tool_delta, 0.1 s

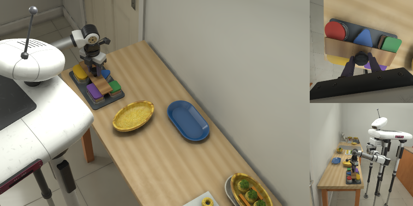R -214 1320 1194, 0 100 0, 87 0 -50, 38. Base. Camera 1418, 4 79 61, 100 -5 0

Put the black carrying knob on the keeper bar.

R501499501500500526491 B500500500
